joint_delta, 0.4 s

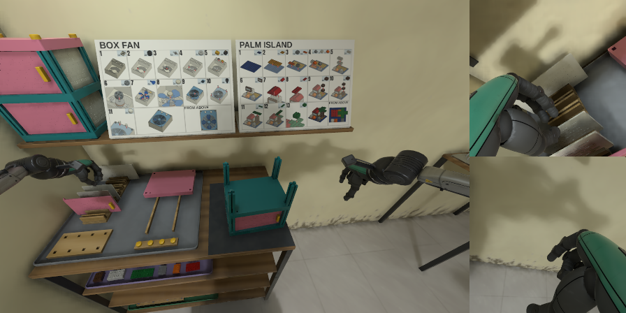R joints 88 94 -102 115 -128 49 -118, 439 -436 992, 3 6 -100, 92 -39 0, 44, tips 15 6 125, 15 87 125, 6 43 75, -10 40 66, -21 39 60. L joints 56 55 -55 52 82 -41 -14, 617 503 944, 8 -1 -100, -100 2 -8, 11, tips 15 -34 124, 24 -60 125, 6 -61 125, -10 -40 66, -21 -39 59. Torso joints 356. Base. Head -6 36. Camera 101 -9 1427, 79 -9 -61, -11 -99 0

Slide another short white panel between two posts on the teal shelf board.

R500500500500500500500501t500500500i500501500m500500500r500500500l500500500 L509468513429521503438501t500500500i500500500m500500499r500500500l501500500
